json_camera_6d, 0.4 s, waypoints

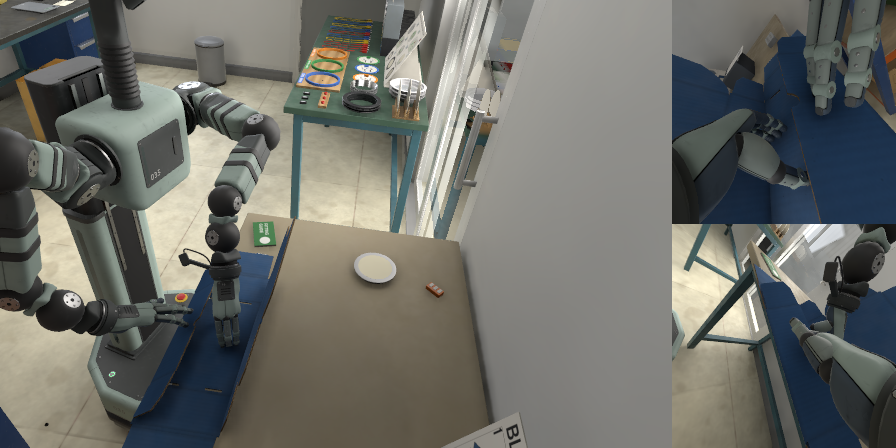R -386 227 921, 5 73 68, 82 -42 38, 24, tips 47 87 63, 22 118 85, 3 129 85, -18 109 93. L -241 224 960, -8 78 63, -22 -63 75, 63, tips 11 -2 105, 17 -79 106, 4 -78 105, -10 -81 102. Base. Camera 1628, 9 -78 -62
{"right": {"position": [-0.386, 0.227, 0.921], "rotation": [-0.564, -0.545, 0.620, 0.824, -0.417, 0.383], "gripper": 0.024, "thumb": [0.047, 0.087, 0.063], "index": [0.022, 0.118, 0.085], "middle": [0.003, 0.129, 0.085], "ring": [-0.018, 0.109, 0.093]}, "left": {"position": [-0.241, 0.224, 0.960], "rotation": [-0.972, 0.074, -0.224, -0.220, -0.627, 0.747], "gripper": 0.063, "thumb": [0.011, -0.002, 0.105], "index": [0.017, -0.079, 0.106], "middle": [0.004, -0.078, 0.105], "ring": [-0.010, -0.081, 0.102]}, "base": [0.000, 0.000, 0.000]}

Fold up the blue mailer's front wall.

{"right": {"position": [-0.419, 0.212, 0.913], "rotation": [-0.551, -0.559, 0.619, 0.834, -0.350, 0.426], "gripper": 0.024, "thumb": [0.047, 0.087, 0.063], "index": [0.022, 0.120, 0.082], "middle": [0.004, 0.129, 0.085], "ring": [-0.020, 0.105, 0.096]}, "left": {"position": [-0.242, 0.230, 0.968], "rotation": [-0.972, 0.076, -0.222, -0.219, -0.632, 0.743], "gripper": 0.069, "thumb": [0.013, 0.001, 0.105], "index": [0.017, -0.080, 0.106], "middle": [0.004, -0.080, 0.106], "ring": [-0.010, -0.081, 0.102]}, "base": [0.000, 0.000, 0.000]}
